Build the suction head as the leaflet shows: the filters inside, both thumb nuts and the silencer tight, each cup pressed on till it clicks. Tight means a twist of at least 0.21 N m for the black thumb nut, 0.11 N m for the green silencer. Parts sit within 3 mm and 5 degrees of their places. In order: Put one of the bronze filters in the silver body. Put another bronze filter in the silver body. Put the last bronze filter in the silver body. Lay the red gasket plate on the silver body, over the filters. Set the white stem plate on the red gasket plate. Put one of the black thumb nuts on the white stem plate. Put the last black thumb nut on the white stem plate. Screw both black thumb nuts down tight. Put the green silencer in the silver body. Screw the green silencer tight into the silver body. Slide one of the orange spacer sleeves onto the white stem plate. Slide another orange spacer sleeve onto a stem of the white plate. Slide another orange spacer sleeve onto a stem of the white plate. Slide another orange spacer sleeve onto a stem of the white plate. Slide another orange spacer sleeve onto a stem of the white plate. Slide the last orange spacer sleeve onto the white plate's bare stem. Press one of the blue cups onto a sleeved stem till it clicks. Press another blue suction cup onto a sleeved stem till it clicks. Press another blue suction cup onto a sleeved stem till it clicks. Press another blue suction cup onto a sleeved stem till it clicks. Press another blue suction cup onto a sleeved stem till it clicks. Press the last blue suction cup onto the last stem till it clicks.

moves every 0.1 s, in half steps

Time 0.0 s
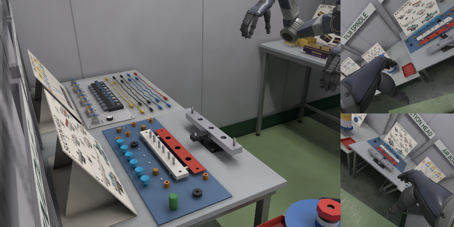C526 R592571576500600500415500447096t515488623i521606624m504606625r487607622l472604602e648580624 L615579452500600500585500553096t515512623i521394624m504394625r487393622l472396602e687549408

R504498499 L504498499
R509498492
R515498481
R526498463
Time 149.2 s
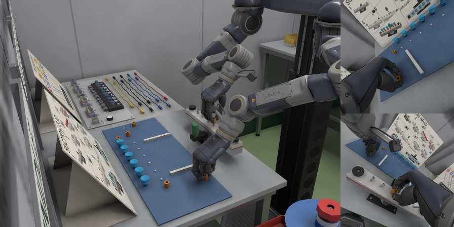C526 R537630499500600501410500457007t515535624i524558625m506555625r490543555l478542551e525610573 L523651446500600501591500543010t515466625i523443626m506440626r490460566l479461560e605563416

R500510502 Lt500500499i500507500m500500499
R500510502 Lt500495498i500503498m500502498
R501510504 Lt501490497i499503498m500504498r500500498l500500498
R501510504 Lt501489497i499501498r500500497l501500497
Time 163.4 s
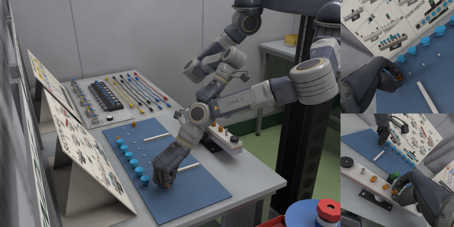C526 R533633506500600500410500457008t516533624i523555625m506556625r490543556l478541551e527613583 L493651437500600501591500543007t515466624i524444626m506444625r490460564l479460558e586567425

Li499505499r500500497l501500497
Rt498510497m500494497 Li498505498r500500497l501499498
Rt498511497i499496499 Lr500500497l501499498
Rt499509498i499497499m500495498 Lr500500497l500500498
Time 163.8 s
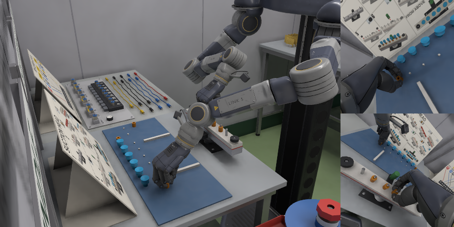C526 R533633507500600501410500457007t515533624i524555625m506556625r490543556l478541551e527613583 L493651437500600501591500543007t515466624i524444626m506444625r490460561l479460555e586567425

R500500502t500503499i500499499m500498499
R500498502t500499500i500501500m500501500 Lt501492498r500499497l500500498
R500496502t500498500i500502500m500502500
R500492502t500497500i500504500m500503500 L502494502
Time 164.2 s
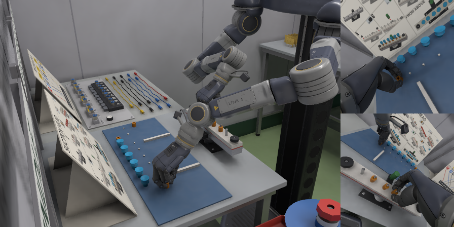C526 R533633507500600501410500457011t516531624i524557625m506558625r490543556l478541551e527613583 L493651437500600501591500543007t515466624i524444625m506444625r491459558l479460553e586567425

R496478503t500496500i500504500m500504500 L505480505m500503499r499499499l500499499e502482498
R489464506t499492500i500511500m500510500r500498503l500499502 L512462510e503468495
R461460519t499495500r500498506l501498506 L535448529
R428468532t500498500r500499504 L557440547
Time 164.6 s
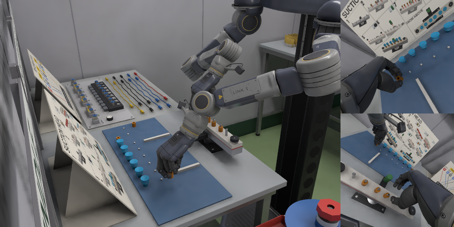C526 R526626509500600501410500457028t515525624i524567625m506568625r490541560l479540555e525610584 L498642441500600501591500543007t515466624i524444625m506444626r490458557l478459552e588561423

R407482540r500500502l500499502e489486567 L571444559e534460482
R400496543r500500502l500500502e498488571 L576448566t501490497i499506498m500504498r500499499l500499499e530462487
R398506544e510492569 L581456570t501489497m500505498e527468489
R399512541r500500502e514494560 L583460569i499507498r500499499e523470492
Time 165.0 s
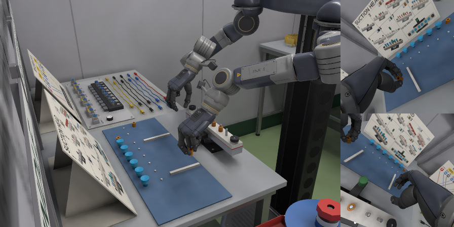C526 R504625518500600501410500457028t515525624i524568625m506569625r490541563l478539558e525607599 L515631456499600500590501543006t515466624i524445625m506444626r490458556l478458551e596553419

R399516541r500500502l500500502e513494551 L585462569e515474495
R399520541r500500502e511494543 L585466569e510480498
R401524541r500500502e510494533 L585470571e500484502
R403528541l501500500e506494523 L583474569e491488506
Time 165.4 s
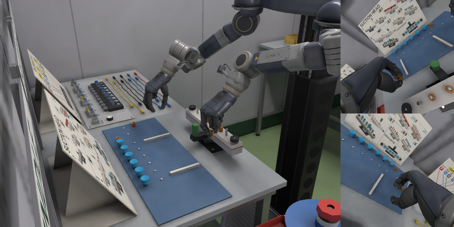C526 R482630527500600501410501457028t515525624i524568625m506569625r490541565l478539560e527606609 L533624470499600500590501543006t515466624i524445626m506444626r490457556l478458551e599548418

R403530539r500499501e503492516 L573482563e481496509
R407532538e497492509 L562492553e475502510
R420534532e496494503 L545502537
R435532525e496496499 L528510522t501490497i498505497m500504498
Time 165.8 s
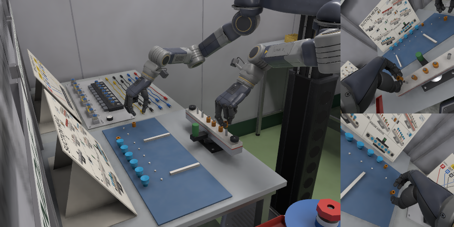C526 R463638535500600500410501457028t515525624i524568625m506569625r490540566l479539559e527604611 L545623480499600500590500543006t514466624i524445626m506444626r490457556l478458551e595548420

R458526515 L514506510t501492498i498505498
R479522508
R494512503
L502500500m500503499
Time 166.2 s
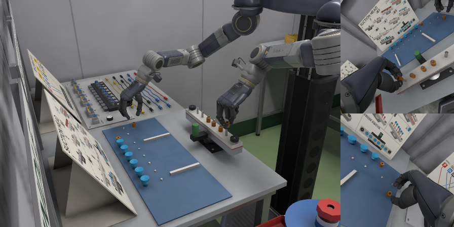C526 R458642537500600500410500457028t515525624i524568625m506569625r490540566l479539559e527604611 L545624481500600501590500543007t514467624i524445625m506444625r490457556l478458551e594549421

hold
hold
hold
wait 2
R504498499 L504502499
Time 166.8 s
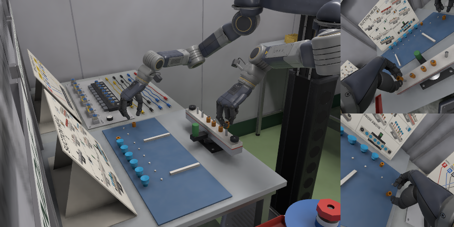C526 R458642536500600500410500457028t515525624i524568625m506569625r490540566l479539559e527604611 L545624481500600501590500543007t514466624i524445626m506444626r490457556l478458551e594549421

hold
hold
R502498500
hold
R502504500 L500500500
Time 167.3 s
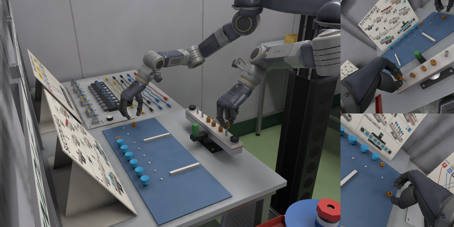C526 R458642536500600500410500457028t515525624i524568625m506569625r490540566l479539559e527604611 L545624481500600501591500543007t514466624i524445626m506444626r490457556l478458551e594549420

R504518499 L500502500
R504528499 L502506500
R504534499 L502506500
R502530500 L502508500
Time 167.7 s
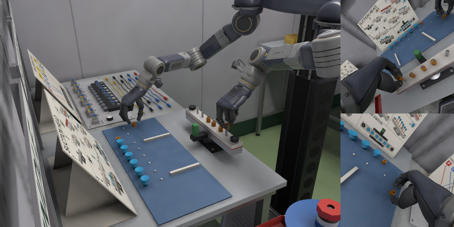C526 R458648536500600500410500457028t515525624i524568625m506569625r490540566l479539559e529607610 L545626480500600501591500543007t514466624i524445626m506444626r490457556l478458551e594550420

R502522500 L502508500
R502512500 L502506502
L502504502
hold
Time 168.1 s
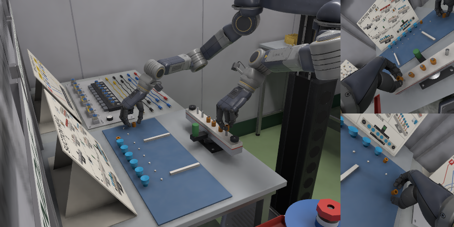C526 R458651536500600500410500457028t515525624i524568625m506569625r490540566l479539559e530608610 L545627480500600501591500543007t514466624i524445626m506444626r490457556l478458551e593551420

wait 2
Rt500505500i500495500m500495500 L502500500
L502504500
Ri500495500m500495500 L502508500t502492498
Rt500504500i500495500m500495500 L502510502
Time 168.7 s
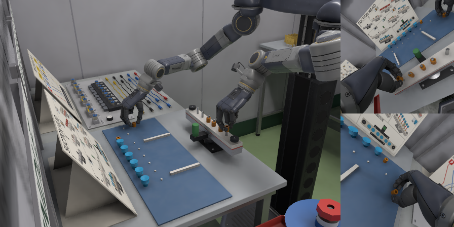C526 R458651536500600500410500457019t515530624i524564625m506564625r490540566l479539559e530608610 L545628480500600501591500542007t514466624i524445626m506444626r490457556l478458551e593552420

Rt500504500i500495500m500495500 L502510502
Ri500495500m500495500 L502510500
Rt499504500i500495500m500495500 L502510500
Rt499504500i500495500m500494500 L502510500
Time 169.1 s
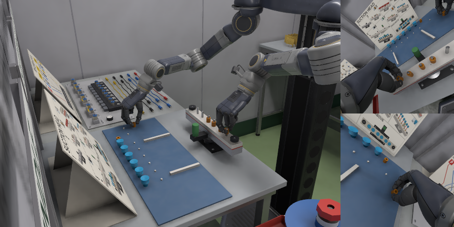C526 R458651536500600500410500457010t515533625i524558626m506558626r490540566l479539559e530608610 L545630481500600501590500543007t515467624i524445626m506444626r490457556l478458551e593554421

Rt500499500i499494500m500499500 L502510502
Rt500504498i499498499m500498498 L502508502
Rt501509497i499498498m500496497r500500498l500500499 L502506500
Rt501513496i499498498r500500497l500500497
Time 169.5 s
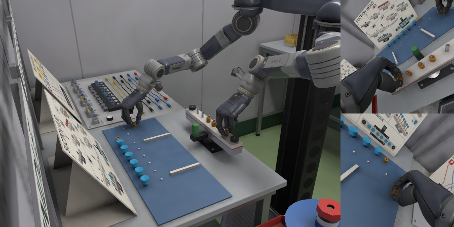C526 R458651536500600500410500457008t515533624i524556625m506557625r490540565l479539559e530608610 L545632481500600501591500543007t515467624i524445626m506444626r490457556l478458551e592556421

Rt501509498r500500497
Rr500500497l501500497
Ri499496499r500500497
R504490499l501501498 Lt501496499i499503499m500501500
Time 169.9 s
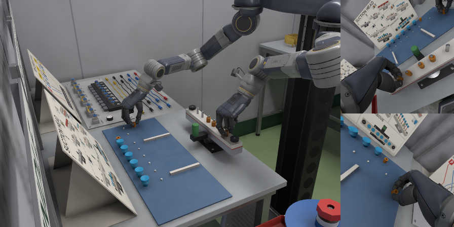C526 R458651536500600500410500457007t515534624i524557625m506557625r490540561l479539556e530608610 L545632481500600501591500543007t515467624i524445626m506444626r490457556l478458551e592556421

R508474499r500500497l500501498 L502498502t500499500i500501500m500501500
R524458496e493488507 L502496502t500502500i500498500m500498500e496492503
R549448488r500501498l500500498e498490511 L502494500t500503500i500497500m500497500
R572446482e503498508 L502486500t500504500i500496500m500496500
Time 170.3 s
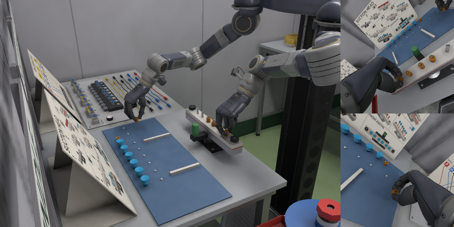C526 R464643534499600500410500457007t515534624i524556625m506557625r490540559l479540553e530607611 L545632481500600501591500542011t515469625i524443626m506442626r490457556l478458551e592555421

R587450477e504506501 L501474496t500507500i500490500m500491500r500501502l500501501
R593456474t500510497i499495498m500495498r500501498l500501499e504508497 L496462478t500512500i500485500m500485500r500503503l501502505
R595460474t501511497e501506492 L487454449t500508500r500502506l500501503
R597464474l500501499e498504486 L479456424m500493500r500501504l501502505
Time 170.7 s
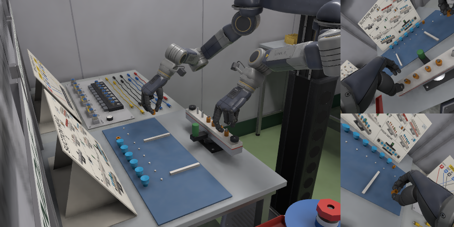C526 R483633529499600500410499457007t515535624i524556625m507557625r490541557l478541552e531608611 L543624475500600500590500543036t515479625i524429626m506428626r490460559l478460554e599548418

R599466473r500501499l500501499e494506479 L475466411m500498499l500501504e591480477
R599470473m499494497e489506471 L472478405m500500499r500500502e586508479
R599472473r499502499e484504462 L472490405r500500502
R599474473e482502454 L475498413r500500502l501500501
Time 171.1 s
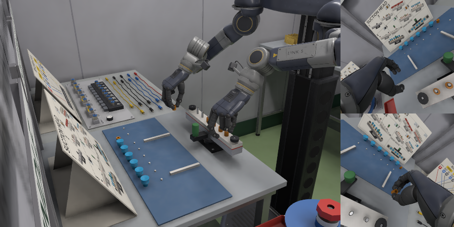C526 R504626523499600500410499457007t515535624i524556625m506557625r490542556l478542551e529609606 L537619455500600501591499543038t514480625i524427626m506427625r490460563l478461558e617545414

R597478474e482502444 L479506426r500500502l501500501
R589484477e484502442 L485514448r500500502
R578492479e489504445 L493518473r500500502
R558500484e495504458 L498514488
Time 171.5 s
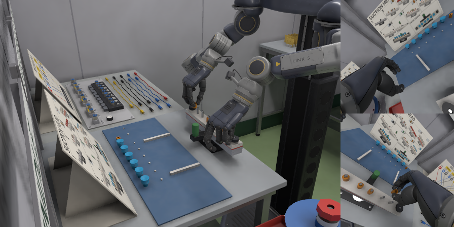C526 R523622518499600500410499457007t515535624i524556625m506557625r490543556l478542551e526610594 L534622443500600501591499542038t514480625i524427626m506427625r490460565l479461559e622546414

R537506492
R520508499t500509497m500496499
R508504501t500507498i499496499
hold
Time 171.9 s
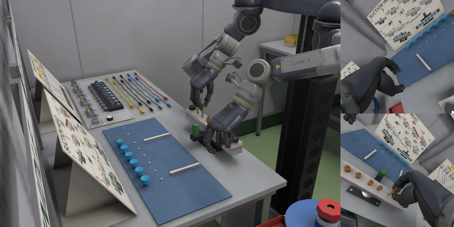C526 R528624516500600500410500457007t515535624i524556625m506557626r490543556l478542551e527611591 L534623442500600501590500543038t514480625i524427626m506427625r490460566l479461559e622547414

hold
hold
hold
L500498502
R501500504 L501496504
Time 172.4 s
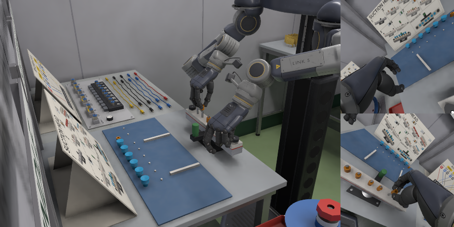C526 R528624516500600501410500457007t515535624i524556626m506557626r490543556l478542551e526611591 L533623442500600501591500543038t514480625i524427626m506427625r490460566l479461559e622547414

hold
R501500504
hold
hold
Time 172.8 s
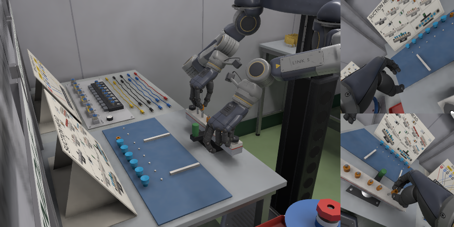C526 R528624517500600501410500457007t515535624i524556626m506557626r490543556l478542551e527611591 L533623442500600501591500543038t514480625i524427626m506427625r490460566l479461559e622547414

R502502502
R500506502
R500508502
R500508502
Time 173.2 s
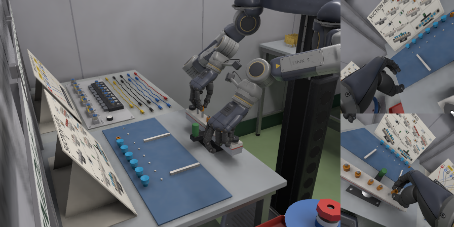C526 R528625517500600500410500457007t515535624i524556626m506557626r490543556l478542551e527612592 L533623442500600501591500543038t514480625i524427626m506427625r490460566l479461559e622547414

R502508502
R502508502
Rt500509497
Rt501510497i499495498m500495498
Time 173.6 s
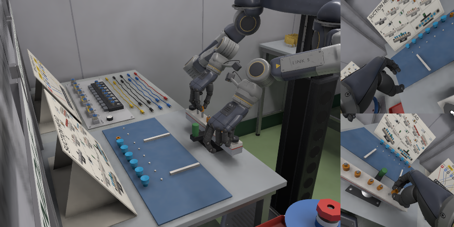C526 R528626517499600500410500457007t515535624i524556626m506558626r490543556l478542551e528612593 L533623442500600501591500543038t514480625i524427626m506427625r490460566l479461559e622547414

Rt501510497m500494497
hold
L500498502
R500496502
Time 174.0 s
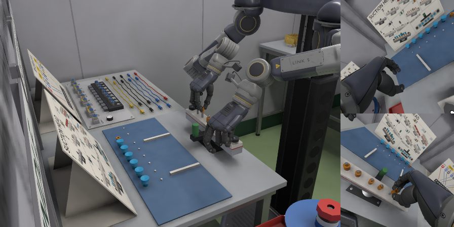C526 R528627517500600501410500457007t515535624i524556625m506557626r490543556l478542551e528612593 L533623442500600501591500543038t514480625i524427626m506427625r490460566l479461559e622547414

R500492502
R502492502
R504496501
R504502501
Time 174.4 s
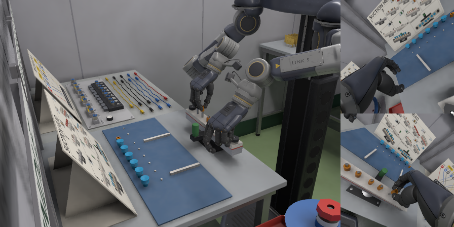C526 R528626517500600500410500457007t515535624i524556625m506557625r490543556l478542551e528612592 L533623442500600501591500543038t514480625i524427626m506427625r490460566l479461559e622547414

R504506501
R502506502
R502508502
hold
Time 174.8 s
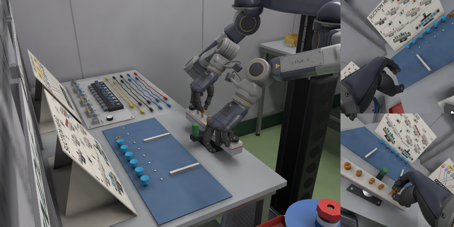C526 R529627517500600501410500457007t515535624i524556625m506557625r490543556l478542551e528613593 L533623442500600501591500543038t514480625i524427626m506427625r490460566l479461559e622547414

hold
hold
R500502502
R500506502
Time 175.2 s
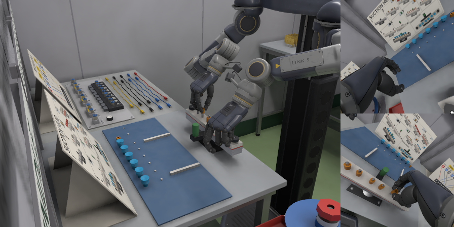C526 R528628517500600500410500457007t515535624i524556625m506557625r490543556l478542551e529613593 L533623442500600501591500543038t514480625i524427626m506427625r490460566l479461559e622547414

R502508502
R502508502
R502510502
R502510502
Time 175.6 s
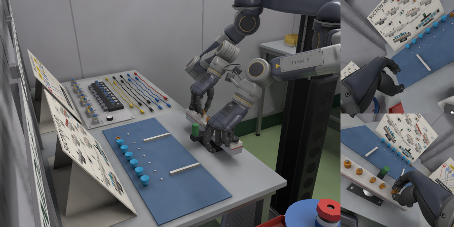C526 R529630517500600501410500457006t515535624i524556625m506557625r490543556l478542551e530614594 L533623442500600501591500543038t514480625i524427626m506427625r490460566l479461559e622547414

R500510502
R501510504
R502510502
R502510502t501509497m500495498
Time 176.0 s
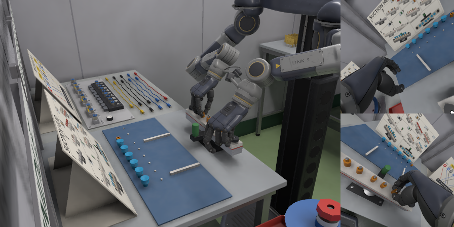C526 R529632517500600501410500457007t515535624i524556625m506557625r490543556l478542551e531614596 L533623442500600501591500543038t514480625i524427626m506427625r490460566l479461559e622547414

Rt501507498i499497499m500496499
R500502502
Rt501509498i499496499e494496503
Rt501510497m499495498
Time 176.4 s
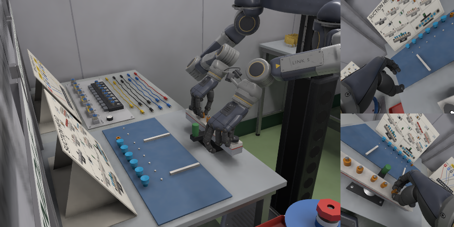C526 R529633517500600500410500457007t516535624i524556625m506557626r490543556l478542551e531614596 L533623442500600501591500543038t514480625i524427626m506427625r490460566l479461559e622547414

Rt501512496i499495498
Rt500506498i499497499m500497499
R502500502t500499500i499500500m501500500
R502498502t500498500i500502500m501502500
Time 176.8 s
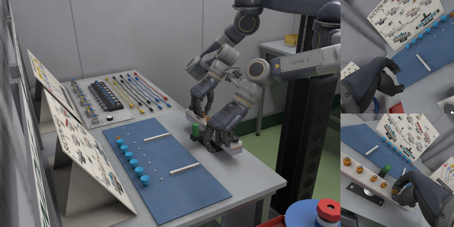C526 R529633517500600501410500457009t515533624i524557626m506557626r490543556l478542551e531614596 L533623442500600501591500543038t514480625i524427626m506427625r490460566l479461559e622547414

R503496504t500497500i500503500m500503500
R500486502t500497500i500504500m500504500
R498470502t500493500i500509500m500509500r500499502l500499501
R484456499i500509500m500509500r501496504l501498505
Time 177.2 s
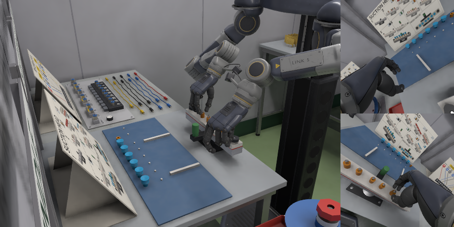C526 R528628517500600500410500457021t515528624i524564626m506564625r490542557l478541551e529613595 L533623442500600501591500543038t514480625i524427626m506427625r490460566l479461559e622547414

R457450495r500499505l500499503
R430458494r500499503l501499505e469468499
R409474491r500501504l501499504e474468513
R399490491e482476515
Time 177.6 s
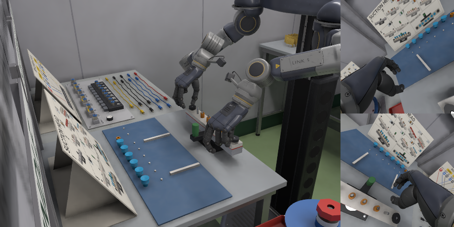C526 R511621514500600501410500457028t515526624i524568626m506569626r490541562l479539557e524607594 L533623442500600501591500543038t514480625i524427626m506427625r490460566l479461559e622547414

R397502489r500501503l500499502e488482514
R397510489r500500502l500500502e489484510
R397516489e491486506
R399522491r500499501e490488500
